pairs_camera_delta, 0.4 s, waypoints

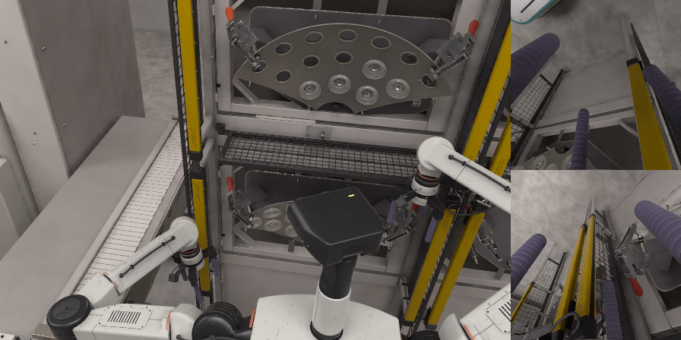R 457 154 1283, -2 81 59, -99 -11 12, 116. L -184 382 1499, 14 79 59, -89 -16 43, 110. Camera 1236, 2 -81 -59

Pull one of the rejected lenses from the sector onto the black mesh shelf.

R: position x=+0 y=+0 z=+0 | L: position x=-127 y=-5 z=+3 rotation rx=-0.6 ry=-4.3 rz=+0.4 grip=-3
